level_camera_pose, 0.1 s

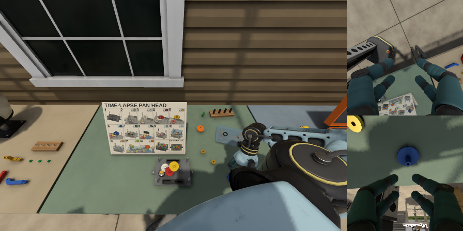R 291 588 170, -6 90 -42, 99 1 -11, 23, tips 18 -20 131, 19 20 131, -19 20 131, -19 -20 131. L -500 304 -155, 0 100 0, -91 0 42, 40, tips 19 28 131, 19 -28 131, -19 -28 131, -19 27 131. Base. Head -30 48. Camera 676, 0 74 67, 100 0 0
R573647292494590458599501489023t500500500i500500500m500500500r500500500 L375576211500600500409500542040t500500500i500500500m500500500r500500500 B500500500 E500500

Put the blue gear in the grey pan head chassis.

R574647292495590458599500489024i500499500m500499500 Lr500501500
